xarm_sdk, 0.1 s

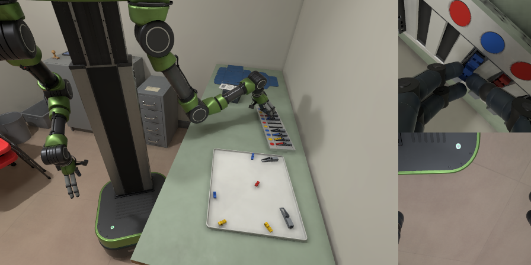R 116 -214 652, 15 3 -99, 98 9 15, 126, tips 0 -75 146, 12 74 147, -12 74 147. L 35 829 865, 40 54 -74, -86 -6 -50, 0, tips 0 10 145, 12 -10 148, -12 -4 145. Base. Camera 860 176 1476, -76 22 -62, 25 97 3
right.set_servo_cartesian([115.6, -214.0, 652.4, 171.3, -1.1, 95.3])
right.set_gripper_position(850)
right.move_thumb(0.0, -75.0, 145.5)
right.move_index(11.5, 73.8, 146.7)
right.move_middle(-11.5, 73.8, 146.7)
left.set_servo_cartesian([35.2, 829.1, 864.7, -145.6, 26.6, -69.3])
left.set_gripper_position(0)
left.move_thumb(0.0, 9.9, 145.4)
left.move_index(11.5, -10.0, 147.5)
left.move_middle(-11.5, -4.4, 144.7)
base.move(0.0, 0.0, 0.0)

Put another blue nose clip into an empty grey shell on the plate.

right.set_servo_cartesian([115.8, -214.0, 652.4, 171.4, -1.1, 95.3])
right.move_thumb(0.0, -74.8, 145.6)
right.move_index(11.5, 73.6, 146.8)
right.move_middle(-11.5, 73.6, 146.8)
left.set_servo_cartesian([39.6, 830.1, 862.8, -155.0, 25.7, -70.2])
left.set_gripper_position(4)
left.move_thumb(0.0, 5.0, 143.4)
left.move_index(11.5, -1.4, 144.3)
left.move_middle(-11.5, -4.1, 144.5)
base.move(0.1, -0.1, 0.0)
